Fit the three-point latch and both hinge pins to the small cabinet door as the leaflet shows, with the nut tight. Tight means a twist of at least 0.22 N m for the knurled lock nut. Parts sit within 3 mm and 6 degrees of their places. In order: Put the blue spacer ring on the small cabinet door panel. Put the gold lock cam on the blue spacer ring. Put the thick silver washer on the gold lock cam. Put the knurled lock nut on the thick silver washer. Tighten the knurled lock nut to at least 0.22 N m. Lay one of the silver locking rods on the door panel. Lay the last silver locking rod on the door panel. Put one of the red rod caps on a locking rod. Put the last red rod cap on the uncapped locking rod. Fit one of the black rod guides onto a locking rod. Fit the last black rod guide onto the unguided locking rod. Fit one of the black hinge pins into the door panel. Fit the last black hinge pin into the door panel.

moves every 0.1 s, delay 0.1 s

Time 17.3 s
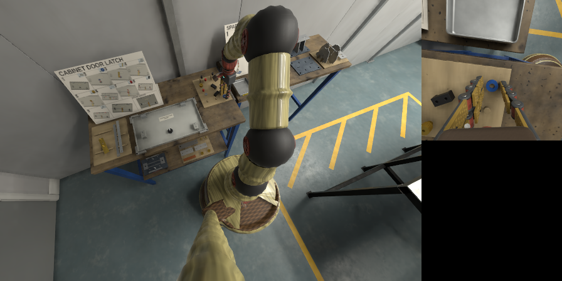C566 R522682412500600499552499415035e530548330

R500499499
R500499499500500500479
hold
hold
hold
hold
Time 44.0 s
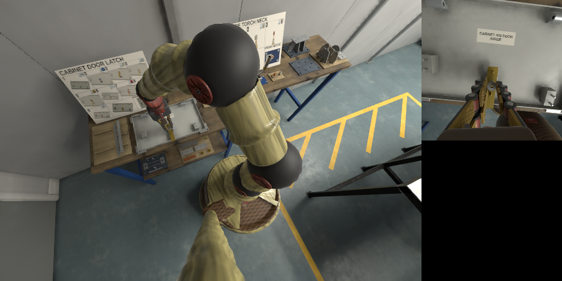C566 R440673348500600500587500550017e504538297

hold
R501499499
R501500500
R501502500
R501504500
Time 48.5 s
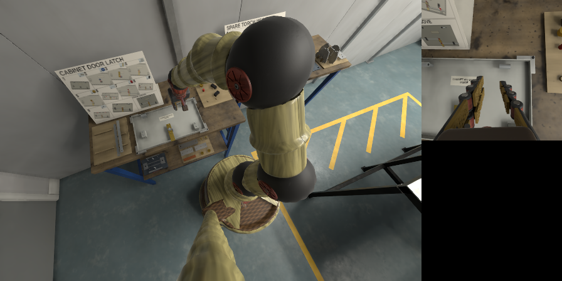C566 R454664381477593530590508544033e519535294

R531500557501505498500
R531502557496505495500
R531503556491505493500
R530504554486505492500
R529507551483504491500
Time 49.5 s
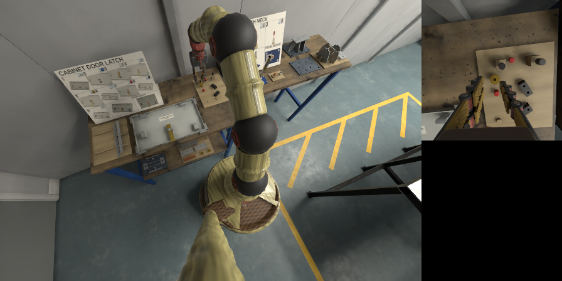C566 R481670432498600501596502530033e513556340

hold
hold
hold
hold
hold
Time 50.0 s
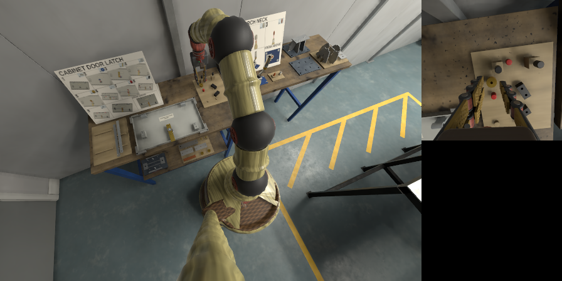C566 R482672433500600500596500529033e512558343

R500499499
R499499499
hold
R500498499
hold
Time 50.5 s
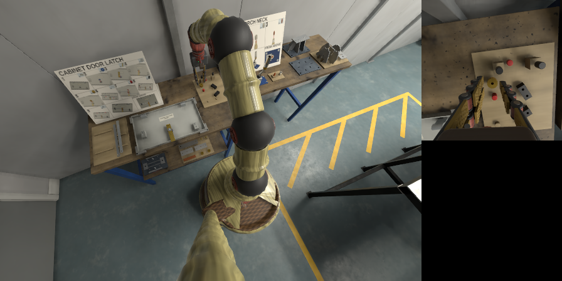C566 R481672433500600500596500529033e512558343

hold
R502502499
R502506498
R502510498
R501510499
R501509499
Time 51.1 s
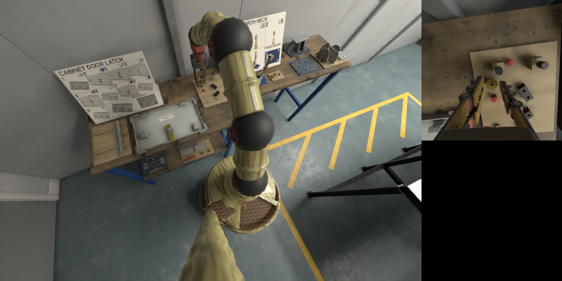C566 R482676433500600500596500529033e512559343

R501507499
R501503499
hold
hold
R500498499500501500479
hold
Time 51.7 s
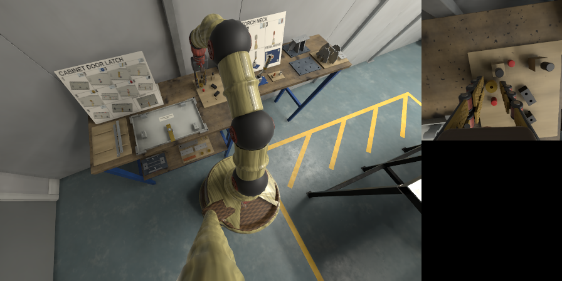C566 R482679433500600500596500529033e511560344

hold
hold
hold
hold
hold
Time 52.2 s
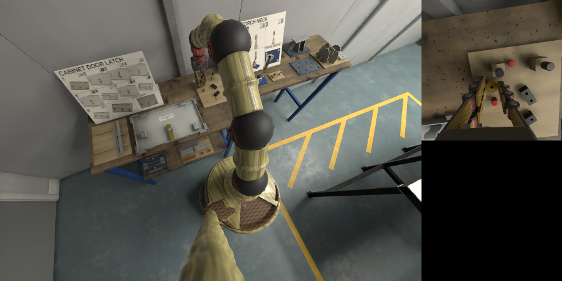C566 R482679433500600500596500528023e511560344

hold
hold
hold
hold
hold
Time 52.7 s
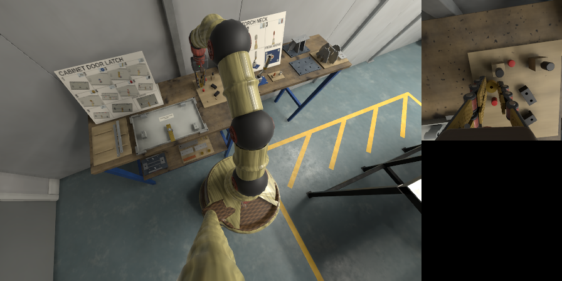C566 R482679433500600500596500528022e511560344

R501492499500499501500
R499484497501498501500
R495473489505493502500
R490469479509486503500
R485473469513479504500
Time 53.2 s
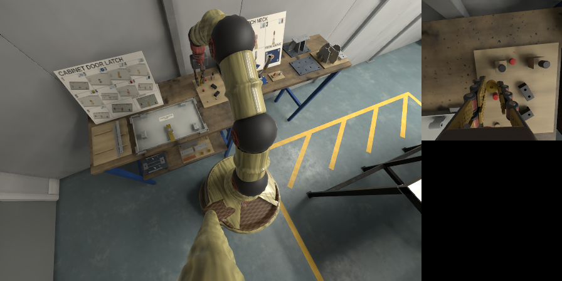C566 R481672430498600504594501535022e512556339

R482482462516474504500
R480490460517472503500
R479492460517472501500
R478494458516471499500
R477495456514470497500
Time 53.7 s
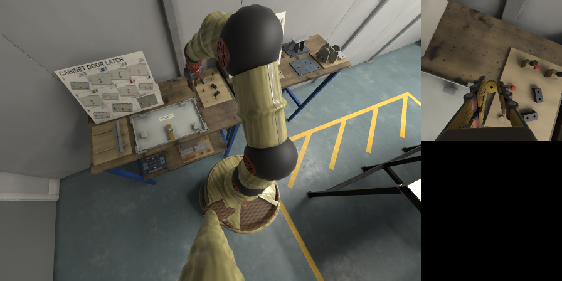C566 R470665412485594530568488572022e517541315

R477496454511469495500
R477496453508468494500
R477498452506468492500
R477499451503468490500
R477499452500469488500
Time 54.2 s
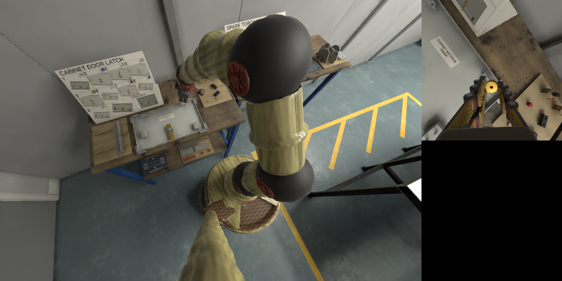C566 R458664388477591536517468593022e520536297

R478499453498469487500
R478500455496470486500
R479501456493470486500
R481502457490471485500
R482502459489472485500
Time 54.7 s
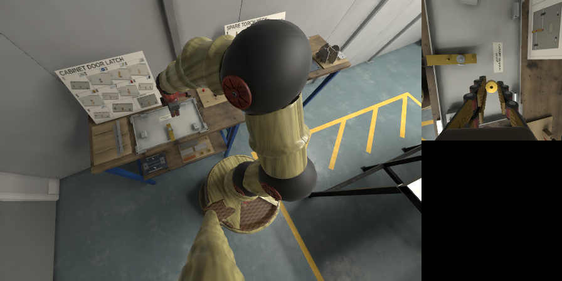C566 R447665364485597520459476588022e517534291

R484504462489475487500
R486505468490478490500
R491508478492485494500
R495508487495492497500
R499505494497497499500
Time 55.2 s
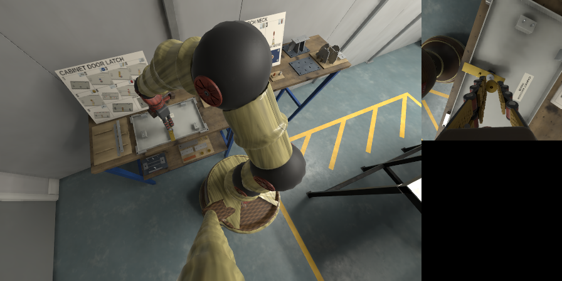C566 R440668348499600502426498568022e508536294

hold
hold
hold
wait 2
R502498501
hold
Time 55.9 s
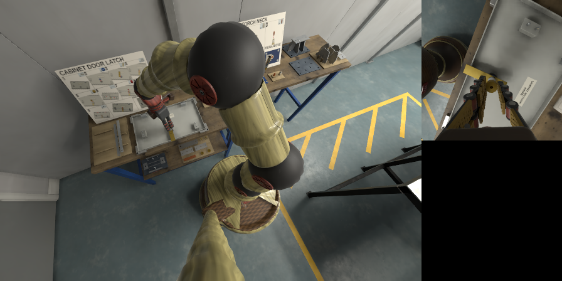C566 R439669347500600500425500566022e506537295

hold
hold
hold
R500500498
R500501498
R500502498
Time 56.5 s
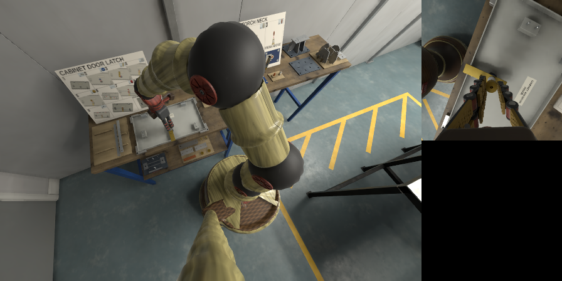C566 R439670347500600500425500567022e505537296

R501502499
R501503499
R502503500
R502503500
R501504499
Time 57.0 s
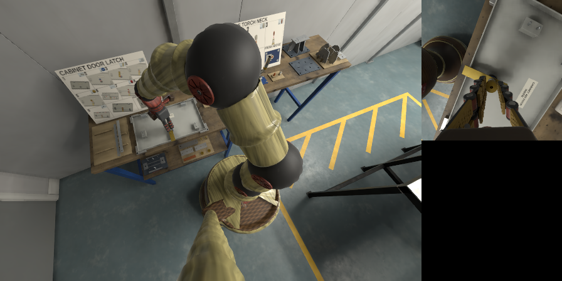C566 R439671347500600500425500567022e505538296

R501498499
hold
hold
hold
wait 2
R501498499500502500500
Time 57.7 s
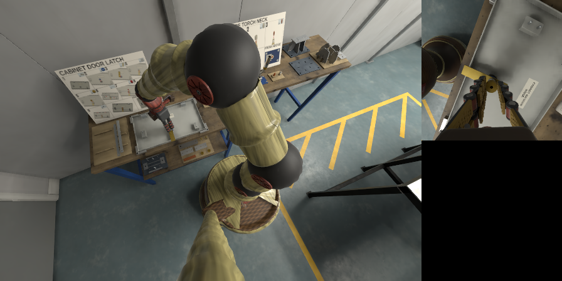C566 R439672347500600500425500567022e504538296

R501498499500513500500
R501498499499527500500
R501498499499543500500
R501498499500554500500
R501498499500560500500
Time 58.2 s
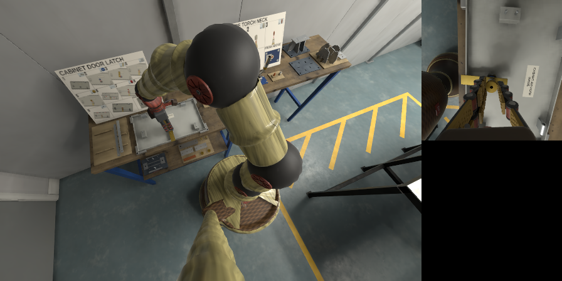C566 R439672347500600500462500592022e504538296

R501498499500561500500
R501498499500561500500
R501498499500558501500
R501498499500545501500
R501498498500531500500
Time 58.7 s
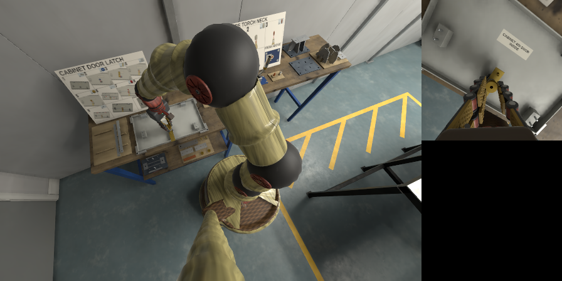C566 R439672348500600500561500580022e504538296

R501498498500523500500
R501498498500521500500
R501498498500520500500
R501498498500523500500
R501498498500537501500
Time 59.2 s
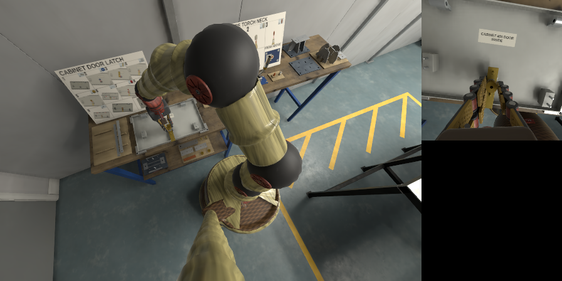C566 R439672347501600500587499550022e504538296

R501498498500551501500
R501498498500559500500
R501498498500561500500
R501498498500561501500
R501498498500561501500
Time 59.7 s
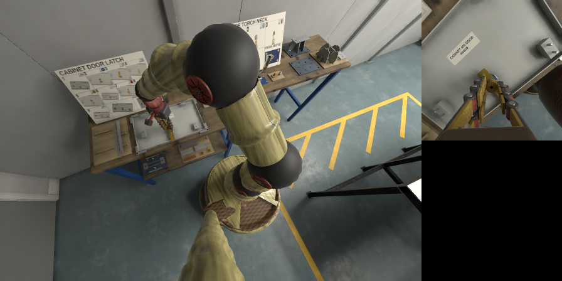C566 R440672347501600500591499459022e504538296

R500498498500561501500
R500498498500561501500
R500498498500561501500
R500498498500560500500
R500498498500551500500
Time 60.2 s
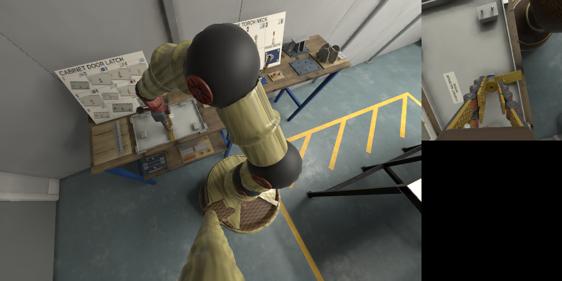C566 R440672347500600500507500400022e504538296

R500499499501538500510
R500498499501521501500
R500498499500508501500
hold
hold
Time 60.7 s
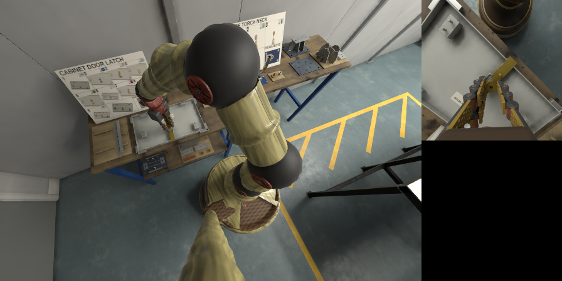C566 R439672347500600500462500408027e504538296

hold
hold
hold
hold
R501499500500487500500
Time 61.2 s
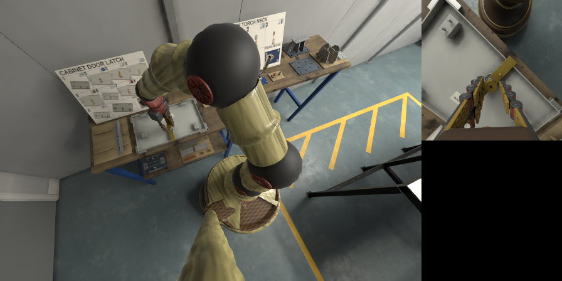C566 R439672347500600500462500407032e504538296

R502499500500472500500
R502499500500456500500
R502499500500446500500
R501498499500440500500
R501498500500439500500
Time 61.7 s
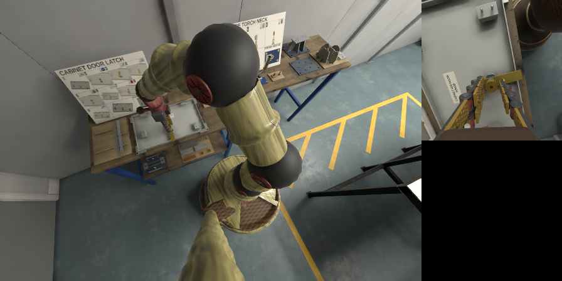C566 R440673347500600500528500404032e504538297

R501498500500439500500
R501499500499439500500
R501498500499439500500
R501498500500439501500
R501498500500439501500
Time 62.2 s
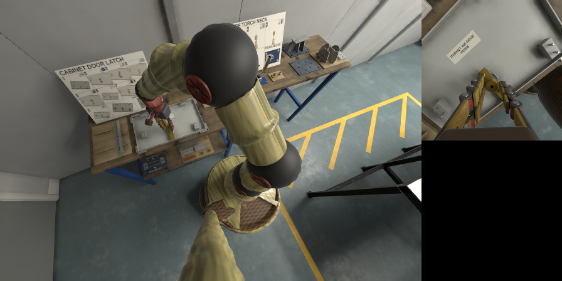C566 R439672347501600500598499482032e504538297

R501499499500439500500
R501499500500439500500
R501498500500439500500
R501498500500440500500
R501498499500439500500
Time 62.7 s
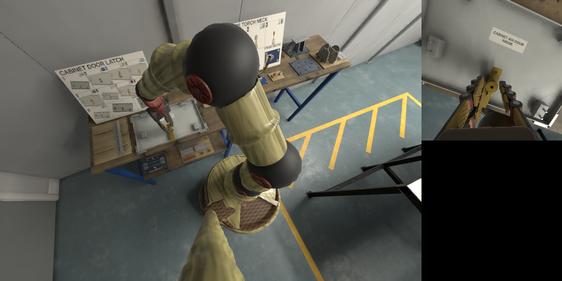C566 R439672348500600500561500579032e504538297

R501499499500439500500
R501498499500439500500
R501498499500439500500
R501498499500439500500
R501499499500439500500
